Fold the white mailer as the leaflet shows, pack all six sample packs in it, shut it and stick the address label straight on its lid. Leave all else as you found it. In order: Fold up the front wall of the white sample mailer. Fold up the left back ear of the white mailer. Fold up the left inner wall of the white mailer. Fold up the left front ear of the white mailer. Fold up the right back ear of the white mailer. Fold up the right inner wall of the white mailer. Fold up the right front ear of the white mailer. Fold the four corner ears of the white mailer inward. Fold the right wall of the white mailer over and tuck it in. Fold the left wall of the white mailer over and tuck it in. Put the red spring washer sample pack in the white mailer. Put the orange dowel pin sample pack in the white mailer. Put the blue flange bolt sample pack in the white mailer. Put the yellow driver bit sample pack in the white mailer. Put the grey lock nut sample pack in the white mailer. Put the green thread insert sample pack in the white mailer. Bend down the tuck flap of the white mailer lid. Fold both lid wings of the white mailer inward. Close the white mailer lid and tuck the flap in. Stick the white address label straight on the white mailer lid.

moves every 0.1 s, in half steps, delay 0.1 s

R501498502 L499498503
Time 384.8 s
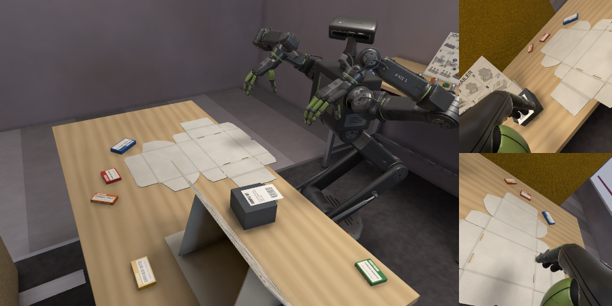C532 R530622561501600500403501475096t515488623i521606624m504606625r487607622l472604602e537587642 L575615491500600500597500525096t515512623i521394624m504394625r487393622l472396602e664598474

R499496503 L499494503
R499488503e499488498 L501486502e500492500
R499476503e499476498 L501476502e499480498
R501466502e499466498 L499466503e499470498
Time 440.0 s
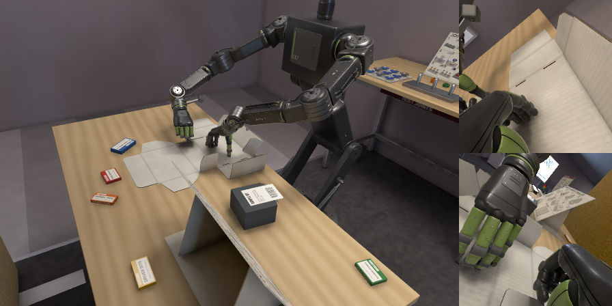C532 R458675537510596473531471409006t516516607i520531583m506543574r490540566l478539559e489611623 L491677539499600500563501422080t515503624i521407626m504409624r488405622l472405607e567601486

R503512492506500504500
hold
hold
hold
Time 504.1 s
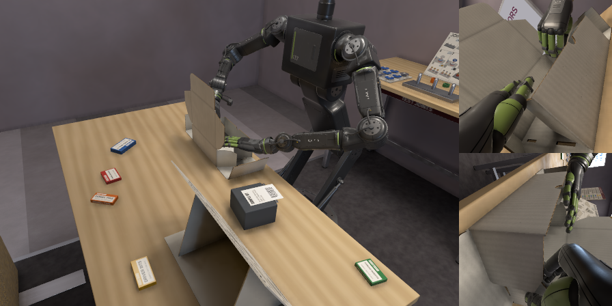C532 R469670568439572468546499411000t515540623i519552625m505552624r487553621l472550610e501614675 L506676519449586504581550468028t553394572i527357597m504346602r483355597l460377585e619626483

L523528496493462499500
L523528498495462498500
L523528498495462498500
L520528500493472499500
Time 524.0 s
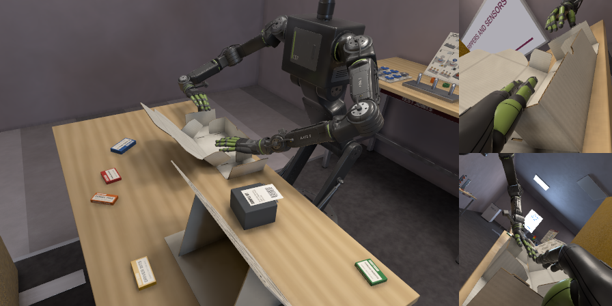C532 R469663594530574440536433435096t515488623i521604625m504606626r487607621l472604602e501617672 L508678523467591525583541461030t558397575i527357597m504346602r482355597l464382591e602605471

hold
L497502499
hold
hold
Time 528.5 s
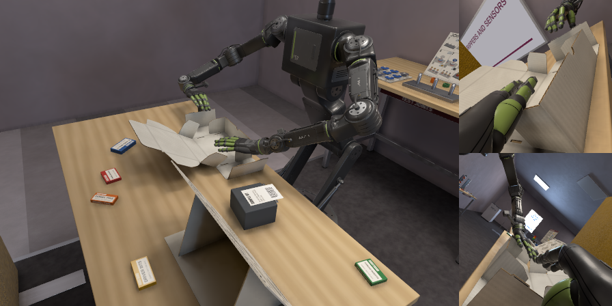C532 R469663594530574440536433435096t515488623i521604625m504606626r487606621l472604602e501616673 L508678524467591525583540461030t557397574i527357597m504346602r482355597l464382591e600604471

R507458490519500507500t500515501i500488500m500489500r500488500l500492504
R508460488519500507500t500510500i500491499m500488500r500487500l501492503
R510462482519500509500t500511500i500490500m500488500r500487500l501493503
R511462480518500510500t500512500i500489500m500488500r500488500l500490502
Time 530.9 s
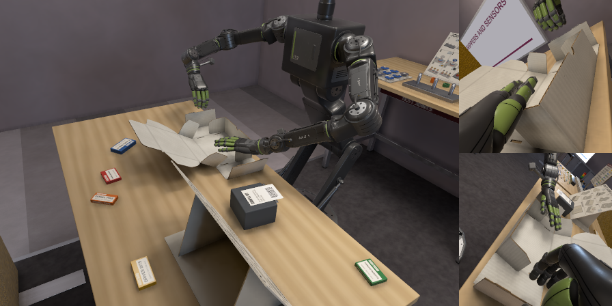C532 R467652595502600496544495410034t515522624i521571625m504571625r487572621l473574609e494598678 L508678523467591525583540461030t557397574i527357597m504346602r482355597l464382591e600604471

R499518498t500506500i500496500m500495500r500495500l500495500
R499540498
R499548498t500506500i500496500m500495500r500495500l500495500
R499546498t500501500i500501500m499500500r500496500l500496500
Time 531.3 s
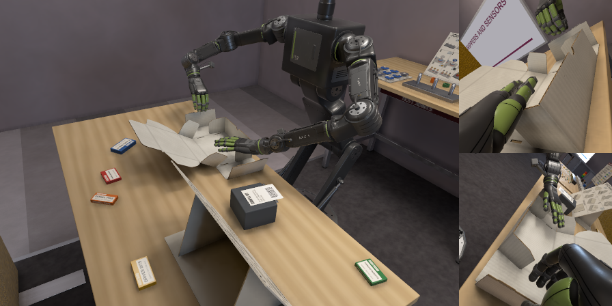C532 R466659595503600496544495410024t515528624i521567625m504566625r487567621l472569609e494600677 L508678524467591525583540461030t557397574i527357597m504346602r482355597l464382591e600604471

R500542496t500508498i500497499m500498499
R501536497t500501500i500497500m500498500l500499500
R500520500t500507498i500496499
Rt501513496i500494499m500496499
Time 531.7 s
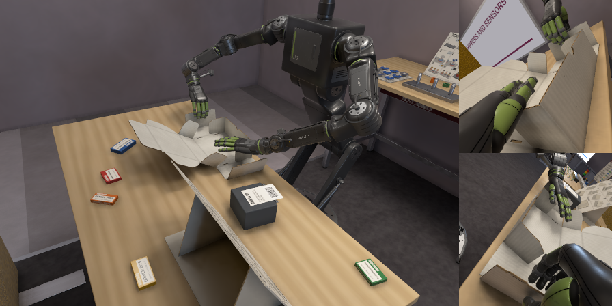C532 R467667595503600496544495410017t515532624i521564625m504564625r487565621l472567609e495604675 L508678524467591525583540461030t557397574i527357597m504346602r482355597l464382591e600604471

Rt500497501i500500501m500500501
Rm500501500
Rt499490503
Rt499501501i500497500m500496500r500497500l500496500
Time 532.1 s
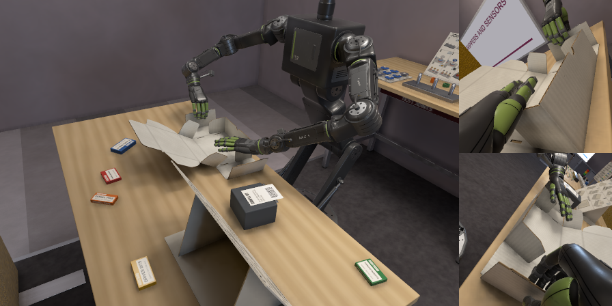C532 R467667595502600496544495410019t515530625i521564626m504564625r487565621l472567609e495604675 L508678524467591525583540461030t557397574i527357597m504346602r482355597l464382591e600604471

Rt500506500i500494500r500495500l500495500
Rt500507499m500495500r500495500l500495500
Rt500506500i500494500m500495500r500495500l500495500
Rt500505500i500494500m500495500r500495500l500495500
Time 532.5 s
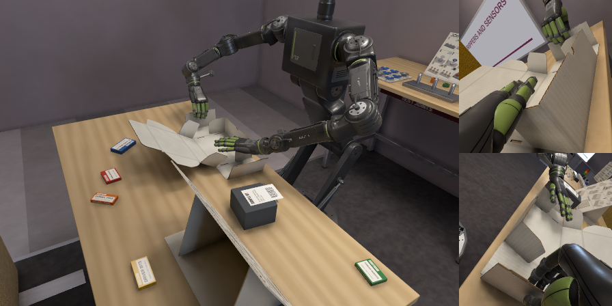C532 R467667595502600496544495410007t515536624i521558626m504558625r487559622l472561609e495604675 L508678524467591525583540461030t557397574i527357597m504346602r482355597l464382591e600604471

Rt500504500i500494500m500495500r500495500l500495500
Rt500506500i500494500m500495500r500495500l500494500
Rt500504499i500497499m500499500r500492500l500493500
Rt501514495i499493497m500498498r500494500
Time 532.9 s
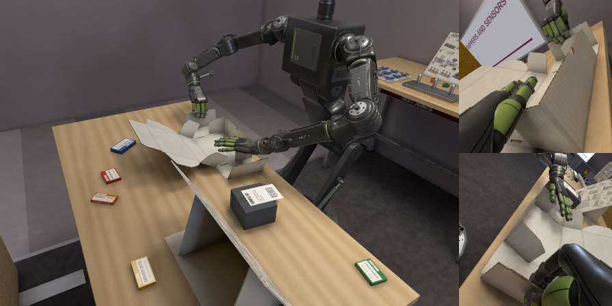C532 R467667595502600496544495410000t515538626i521553626m504554626r487553622l472554610e495604675 L508678523467591525583540461030t557397574i527357597m504346602r482355597l464382591e600604471

Rt503523490i499490495m501496497r501496498
Rt503528487i499489495m501495497r502495498l501498499
Rt503526488
R504492494m500496498r501495498 L507528497
R506482489t503525489 L508530494
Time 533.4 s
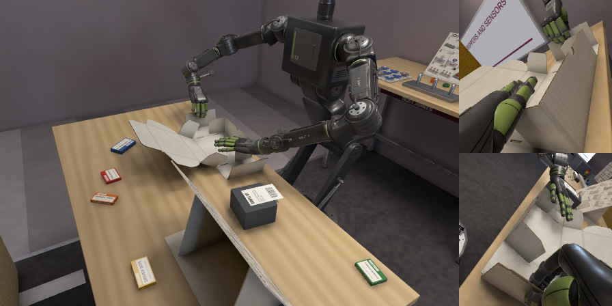C532 R467666594502600496545495411000t515539625i521551625m505553624r487552623l472552609e495604675 L508678524467591525583540461030t557397574i527357597m504346602r482355597l464382591e600604471

R510470482 L508532494
R514462474i499490496l502498499
R519460465
R523462459m500497499 L508532494
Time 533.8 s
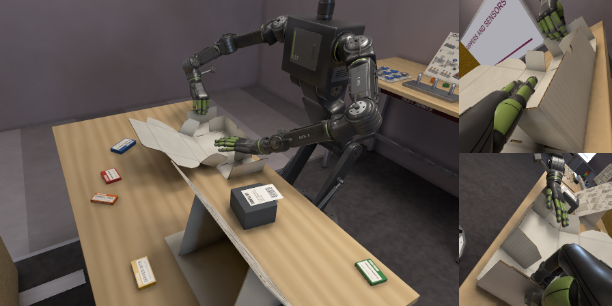C532 R469659590502600496545496411000t515538625i520551625m504552624r487553623l472556610e493602674 L508678523467591525583540460030t558397574i527357597m504346602r482355597l464382591e600604471

R524466456i500491496e489490485
R525470453497502499500m500498499
R518482463i500492497
R509494481i499493497
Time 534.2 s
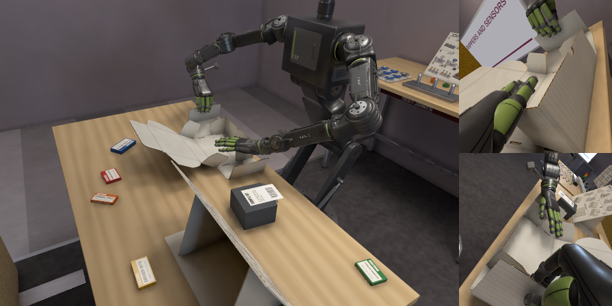C532 R473653583502600497545496411000t515537625i521550625m504552624r487553623l472557611e491601671 L508678523467591525583540460031t558397574i527357597m504346602r482355597l464382591e600604471

hold
hold
R499500498500500500500t504527488
hold
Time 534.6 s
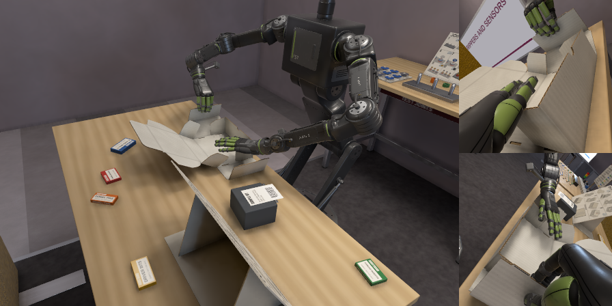C532 R473653583502600498546497411000t515537625i521551625m504552624r487553623l472557611e491600670 L508678523467591525583540460031t558397574i527357597m504346602r482355597l464382591e600604471

hold
hold
hold
R499500498500500500500
Rt504526489
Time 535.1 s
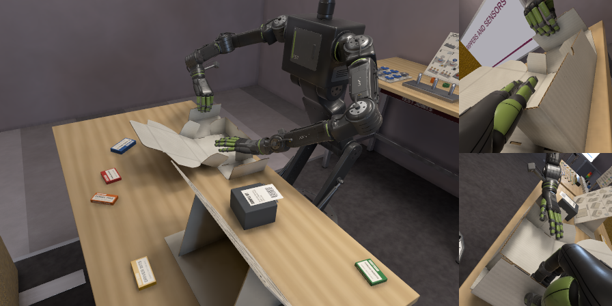C532 R473653583502600498546498411000t515538624i521551625m504552624r487553623l472557611e491600670 L508678523467591524583540460031t558397574i527357597m504346602r482355597l464382591e600604471

R500500496r501494497l502493498
hold
Rt504522491i500494497m500499499r501495498l501495498
Rt501510497i500497499m500499500r500498499l501498499 L503530497496498506500
Rt500499500i500501500m500501500r500501500l500501500 L502528495497496512500
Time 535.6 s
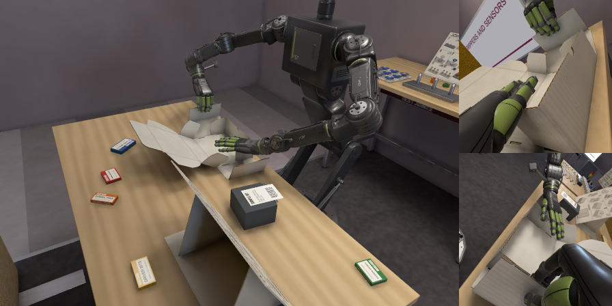C532 R473653583502600499547499412000t515538624i521551625m504553624r487552622l472556610e490600670 L508678523467591524582540460031t558397574i527357597m504346602r482355597l464382591e601605472

Rt500497500i500503500m500503500r500503500l500503500 L502526495496494515500
Rt500496500i500505500m500505500r500505500l499505500 L499526494494494516500
R501486497495506498500t500488499i500516500m500514500r501513500l501517499 L499526494495494518500
R503470497493506499500t500484499i500517501m500514501r500518500l501512499 L499526494495494518500
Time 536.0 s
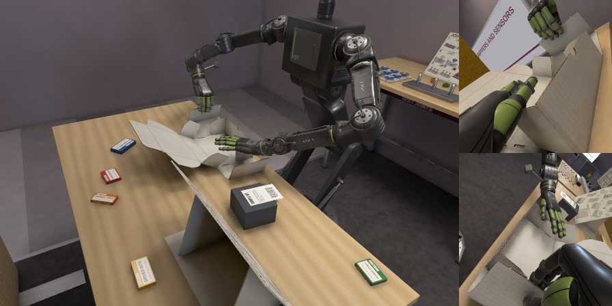C532 R473653582502600498546497411009t515533625i521556625m504557625r487557623l472561610e491600670 L506677523456587523579549463030t558397574i527357597m504346602r482355597l464382591e608614475

R498462490495502504500t500488499i500513500m500512500r500513499 L499526494495496518500
R489460481495500509500t500497500m500506500l500503499 L499524494493496519500
R475472461494502520500 L499524494493494519500
R461490439489502534500 L499524494495494518500
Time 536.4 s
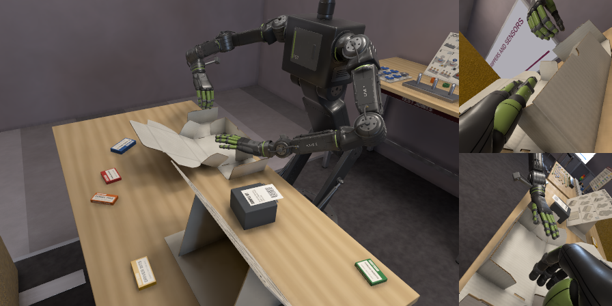C532 R471645579497600494544495410036t515520624i521571625m504571625r487572622l473573609e490598669 L505676523446581520574558465030t556396574i527357597m504346602r482355597l464382591e614621480

R454506429487500539500 L501526493495496513500
R456518432488500536500t500501500
R465528452491500524500 L505528496495500504500
R478534477496500511500
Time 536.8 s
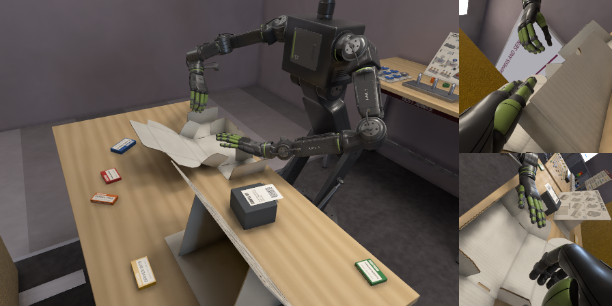C532 R461647565472595486544500410034t515522624i521571625m504571625r487572622l473574609e488602661 L504675522440578519571562466030t556396574i527357597m504346602r482355597l464382591e615623481

R490526493
hold
R500502500
hold
